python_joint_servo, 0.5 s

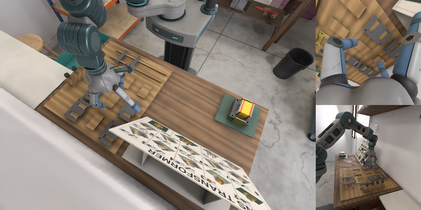R joints 44 -64 36 82 -1 62 23, 606 42 107, 0 1 -100, 100 -4 0, 83, tips 0 -51 157, 124 0 138, 0 51 157, -124 0 138. Torso joints 590. Base. Camera 758 335 617, -37 -21 -91, -51 86 1
arm.servo_j([0.762, -1.109, 0.637, 1.425, -0.012, 1.080, 0.402])
arm.gripper.move(0.083)
arm.move_thumb(0.000, -0.051, 0.157)
arm.move_index(0.124, 0.000, 0.138)
arm.move_middle(0.000, 0.051, 0.157)
arm.move_ring(-0.124, 0.000, 0.138)
torso.move(0.590)
base.move(0.000, 0.000, 0.000)

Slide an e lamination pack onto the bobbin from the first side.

arm.servo_j([0.470, -0.751, 0.937, 1.001, -0.004, 1.203, 0.319])
arm.move_index(0.124, 0.000, 0.137)
